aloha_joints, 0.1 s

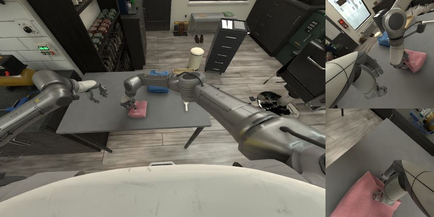R joints 72 2 -85 45 -87 51 143, 558 196 20, -1 -26 -97, 3 96 -26, 9, tips 15 30 135, 25 54 136, 6 56 136, -11 52 132. L joints 13 69 -22 130 57 -61 21, 533 337 185, 0 0 -100, -86 50 0, 35, tips 14 -26 134, 25 -77 135, 6 -77 136, -11 -77 131. Torso joints 819. Base. Camera 125 -1 683, 54 -3 -84, -5 -100 0
[0.222, 1.203, -0.376, 2.268, 0.991, -1.072, 0.364, 0.34, 0.014, -0.026, 0.134, 0.025, -0.077, 0.135, 0.006, -0.077, 0.136, -0.011, -0.077, 0.131, 1.248, 0.028, -1.486, 0.779, -1.516, 0.886, 2.504, 0.08, 0.015, 0.030, 0.135, 0.025, 0.054, 0.136, 0.006, 0.056, 0.136, -0.011, 0.052, 0.132, 0.819, 0.000, 0.000, 0.000]

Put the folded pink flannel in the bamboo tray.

[0.222, 1.203, -0.376, 2.267, 0.991, -1.072, 0.363, 0.33, 0.015, -0.025, 0.134, 0.025, -0.077, 0.135, 0.006, -0.077, 0.136, -0.011, -0.077, 0.131, 1.245, 0.027, -1.485, 0.777, -1.515, 0.884, 2.502, 0.00, 0.020, 0.064, 0.122, 0.021, 0.037, 0.128, 0.005, 0.046, 0.130, -0.011, 0.052, 0.131, 0.818, 0.000, 0.000, 0.000]
